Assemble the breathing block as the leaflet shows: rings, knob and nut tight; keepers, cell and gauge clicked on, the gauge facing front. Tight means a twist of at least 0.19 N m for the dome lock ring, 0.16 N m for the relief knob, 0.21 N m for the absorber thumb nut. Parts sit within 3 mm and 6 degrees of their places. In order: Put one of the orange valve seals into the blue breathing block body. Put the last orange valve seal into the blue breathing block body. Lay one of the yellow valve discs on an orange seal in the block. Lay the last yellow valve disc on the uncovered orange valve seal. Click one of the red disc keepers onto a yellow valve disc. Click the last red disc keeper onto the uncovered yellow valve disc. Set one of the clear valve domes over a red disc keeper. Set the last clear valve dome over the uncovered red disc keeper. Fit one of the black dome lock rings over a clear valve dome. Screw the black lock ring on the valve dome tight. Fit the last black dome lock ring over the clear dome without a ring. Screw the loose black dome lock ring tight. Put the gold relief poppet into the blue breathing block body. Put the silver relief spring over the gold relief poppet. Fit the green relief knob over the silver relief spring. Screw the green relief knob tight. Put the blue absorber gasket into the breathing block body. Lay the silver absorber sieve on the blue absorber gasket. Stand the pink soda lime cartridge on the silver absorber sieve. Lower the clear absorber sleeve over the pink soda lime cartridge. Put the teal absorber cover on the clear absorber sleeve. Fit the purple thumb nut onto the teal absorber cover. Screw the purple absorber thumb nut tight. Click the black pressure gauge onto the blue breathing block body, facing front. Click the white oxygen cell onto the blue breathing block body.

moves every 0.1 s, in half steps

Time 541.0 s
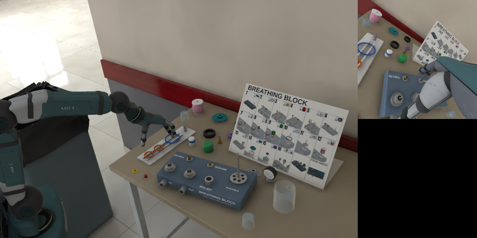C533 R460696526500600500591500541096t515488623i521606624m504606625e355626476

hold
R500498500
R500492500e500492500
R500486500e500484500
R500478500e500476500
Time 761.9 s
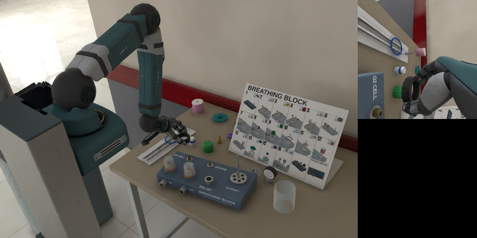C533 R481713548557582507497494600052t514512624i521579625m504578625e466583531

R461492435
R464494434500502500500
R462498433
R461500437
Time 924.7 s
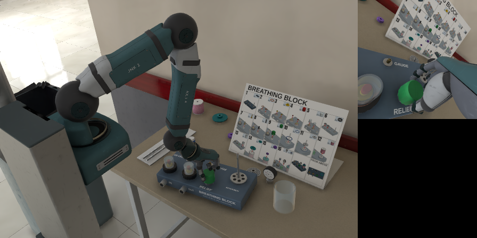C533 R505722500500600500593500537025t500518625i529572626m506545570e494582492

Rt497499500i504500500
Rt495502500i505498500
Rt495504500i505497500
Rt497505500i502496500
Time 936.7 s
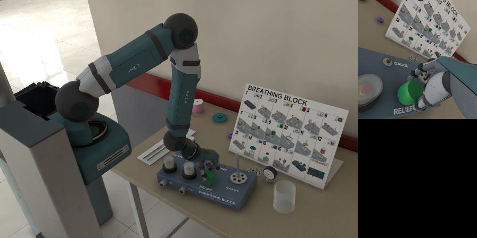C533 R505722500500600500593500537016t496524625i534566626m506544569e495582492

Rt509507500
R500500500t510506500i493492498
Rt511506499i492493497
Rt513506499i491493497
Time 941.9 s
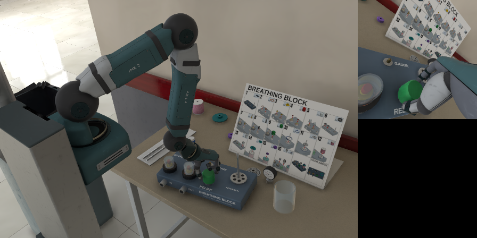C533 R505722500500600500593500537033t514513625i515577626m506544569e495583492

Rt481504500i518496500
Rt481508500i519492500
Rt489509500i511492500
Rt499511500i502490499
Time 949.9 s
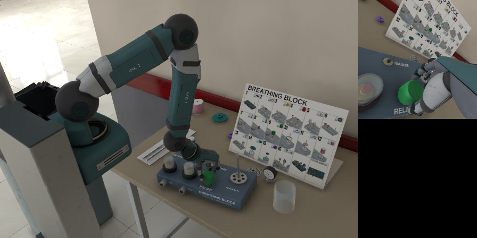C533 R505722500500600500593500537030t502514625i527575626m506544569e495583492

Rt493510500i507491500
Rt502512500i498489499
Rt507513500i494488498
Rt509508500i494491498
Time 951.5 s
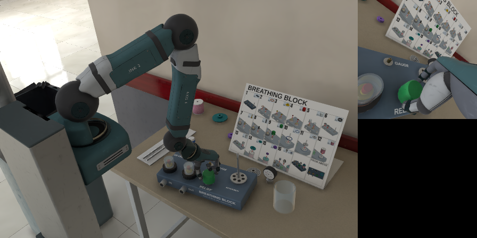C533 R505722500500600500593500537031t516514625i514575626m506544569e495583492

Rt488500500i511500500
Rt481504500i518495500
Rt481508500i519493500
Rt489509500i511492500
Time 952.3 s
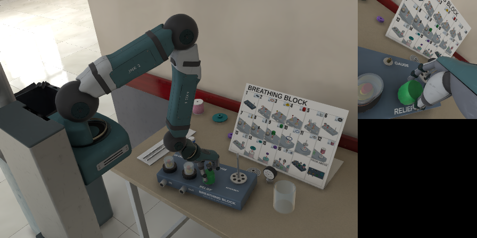C533 R505722500500600500593500537015t496525625i533565626m506544569e495583492

Rt509505500i493493498
Rt511505500i492494498
Rt512505500i491494498
Rt513506499i491494498
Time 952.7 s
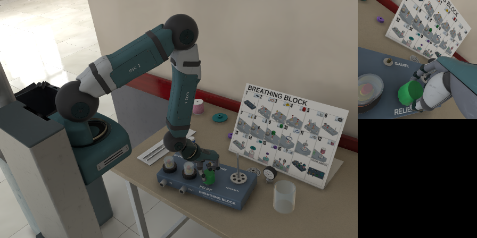C533 R505722500500600500593500537020t501521625i527568626m506544569e495583492

Rt514507499i491493498
Rt513508498i492492497
Rt512510498i494491498
hold
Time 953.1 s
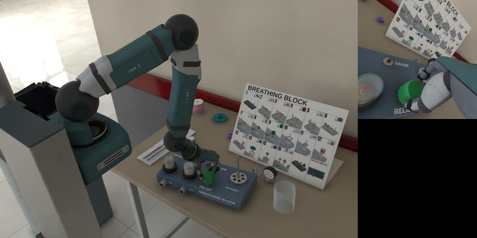C533 R505722500500600500593500537025t514518625i515571625m506544569e495583492

Rt504497500i498503500
Rt502494500i498506500
Rt499494500i500505500
Rt491497500i507502500
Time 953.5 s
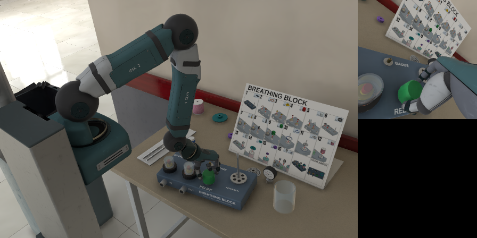C533 R505722500500600500593500537033t516513625i514577626m506544569e495583492

Rt483502500i516497500
Rt480507500i520493500
Rt485509500i514492500
Rt495511500i505491499
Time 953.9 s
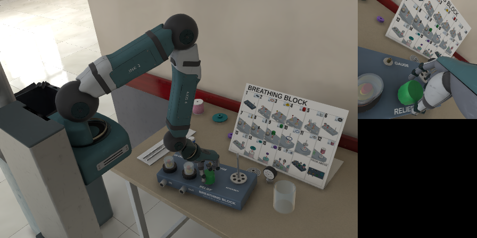C533 R505722500500600500593500537023t494518625i535570626m506544569e495583492

Rt504513500i497489498
Rt508513500i494488498
Rt509508500i494491498
R500500500t509506500i493492498
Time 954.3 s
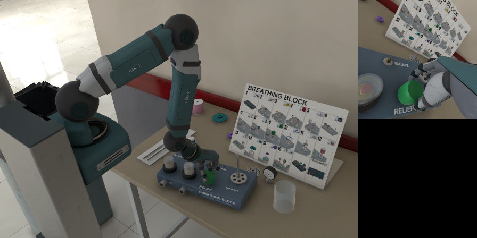C533 R505722500500600500593500537016t497524625i533566626m506544569e495583492

Rt511506500i493493498
Rt512506500i492493498
Rt513506499i491493497
Rt514507499i490493498
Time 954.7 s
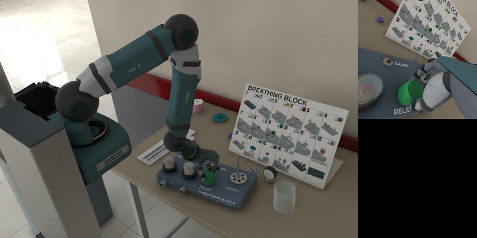C533 R505722500500600500593500537022t503519625i525570626m506544569e495583492

Rt514508499i490492498
Rt513509498i492491498
Rt511511498
Rt505498500i497501500
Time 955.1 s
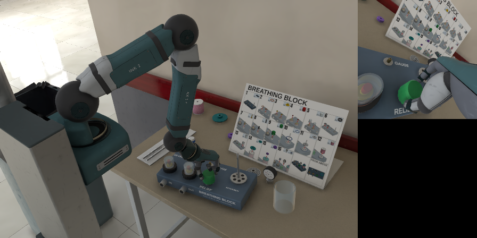C533 R505722500500600500593500537026t515517625i514572625m506544569e495583492

Rt503495500i499504500
Rt501495500i499505500
Rt495497500i505503500
Rt486500500i513500500
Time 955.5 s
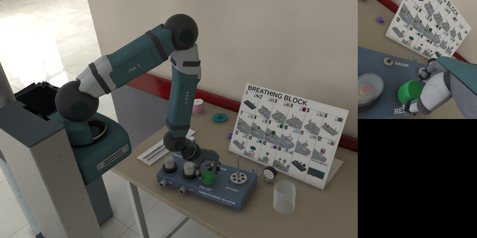C533 R505722500500600500593500537032t515513625i514576626m506544569e495583492

Rt480505500i519495500
Rt482508499i518492500
Rt491510500i509491500
Rt501512500i500489499
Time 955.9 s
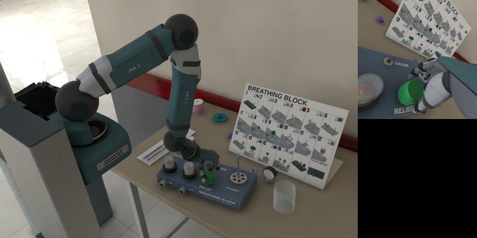C533 R505722500500600500593500537021t494520625i535568626m506544569e495583492

Rt507513500i494488498
Rt509509501i493491498
Rt509506500
Rt509505500i493493498
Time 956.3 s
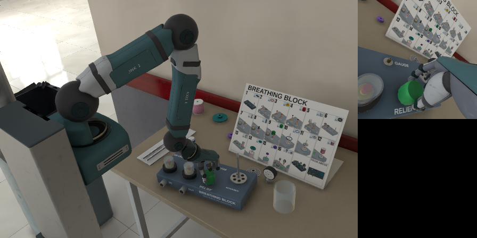C533 R505722500500600500593500537017t498523625i532566626m506544569e495583492

Rt511506499i493493497
Rt512506499i491494497
Rt513506499i491494498
Rt514507499i491493498
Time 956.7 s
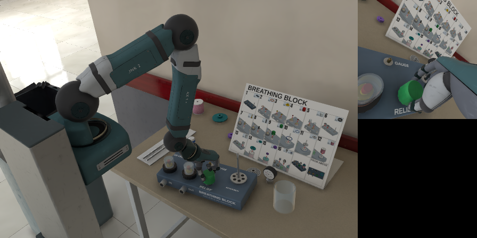C533 R505722500500600500593500537023t506519625i523570626m506544569e495583492

Rt513509498i492492498
Rt511510498i494491498
Rt506499500i495501500
Rt504497500i498504500
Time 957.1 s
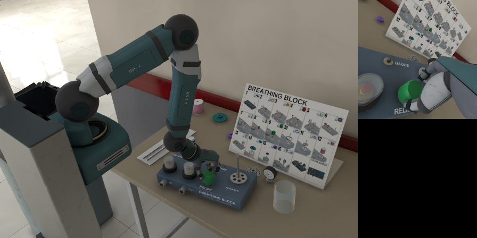C533 R505723500500600500593500537026t515517625i515572626m506544569e495583492

Rt502495500i498505500
Rt498496500i502504500
Rt489498500i509501500
Rt482503500i517497500
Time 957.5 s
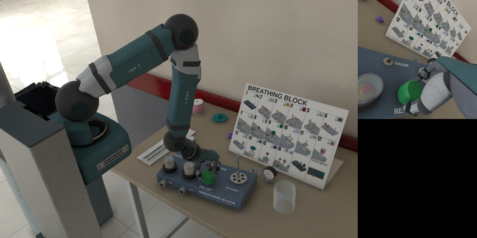C533 R505722500500600500593500537033t510512625i519576626m506544569e495583492

Rt480508500i519493500
Rt487509500i513492500
Rt497511500i503490499
Rt505513500i496488498
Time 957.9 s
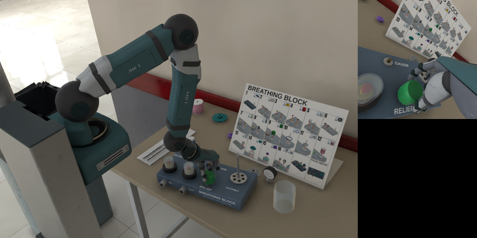C533 R505722500500600500593500537018t495522625i534567625m506544569e495583492

Rt508513500i494488498
Rt509507500i494491498
R500500500t509506500i493492498
Rt511505500i492493498
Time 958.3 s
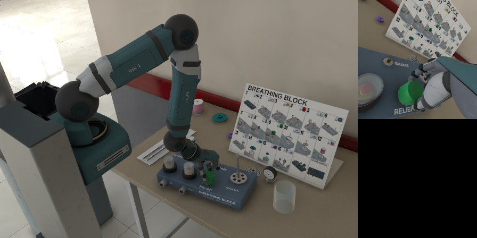C533 R505722500500600500593500537017t497523625i532566626m506544569e495583492

Rt512506500i491494498
Rt514506499i491494497
Rt514507499i491493498
Rt513508499i491492498
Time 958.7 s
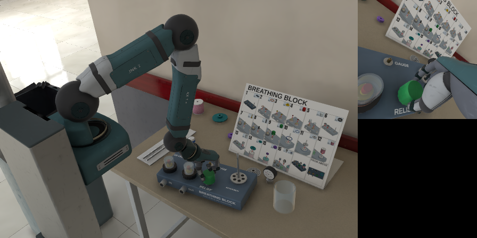C533 R505722500500600500593500537023t506519625i523571626m506544569e495583492

Rt512509498i493491498
Rt510510498
Rt505498500i498502500
Rt503495500i499505500
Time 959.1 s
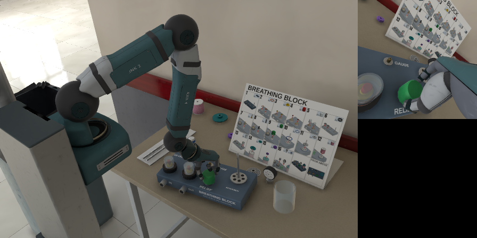C533 R505723500500600500593500537027t515516625i514573626m506544569e495583492

Rt500495500
R500500500t494497500i506503500
Rt485501500i514499500
Rt480506500i519494500
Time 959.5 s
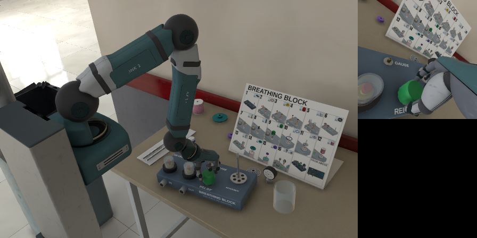C533 R505722500500600500593500537032t506513625i524576626m506544569e495583492

Rt483509500i515492500
Rt492510500i507491500
Rt502512500i498489499
Rt507513500i494488498
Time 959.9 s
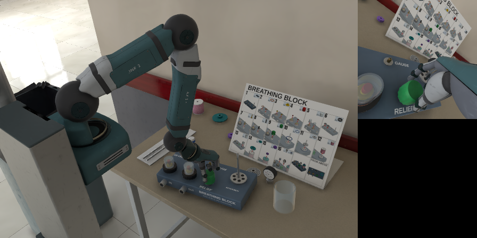C533 R505722500500600500593500537017t495523625i533566626m506544569e495583492

Rt509508501
Rt509506500i494492498
Rt510505500i493493498
Rt511505499i492493497
